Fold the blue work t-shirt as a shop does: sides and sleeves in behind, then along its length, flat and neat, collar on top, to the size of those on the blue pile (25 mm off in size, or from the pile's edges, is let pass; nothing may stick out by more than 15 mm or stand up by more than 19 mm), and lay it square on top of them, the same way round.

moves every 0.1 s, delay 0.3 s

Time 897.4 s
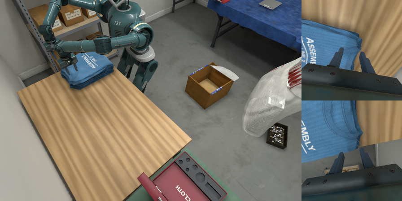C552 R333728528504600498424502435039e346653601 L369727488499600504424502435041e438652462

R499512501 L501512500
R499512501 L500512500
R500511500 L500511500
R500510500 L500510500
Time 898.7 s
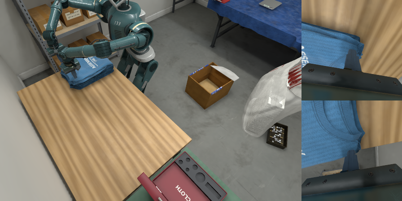C552 R333739529502600497424500435000e344658601 L370738487498600503424500435000e437657461

R499513500 L500511500
R500511500 L500510500
R500508500e500502496 L500509500
R500506500e500501497 L500507500
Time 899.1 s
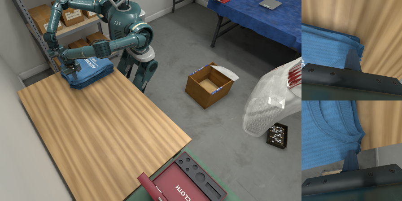C552 R333743529502600497424500435000e344660600 L370742487497600502424499435000e436658461

R500504499e500501498 L500504500
R500502500e500500499
hold
hold
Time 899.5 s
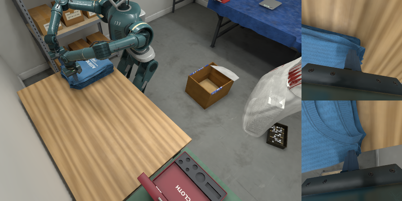C552 R333746529502600497424500435000e344661599 L370746487497600502424499435000e435660461

hold
R499500499 L499501499501499499500
R498500498 L498501498
R498501498 L498501498
R498500497 L498500498
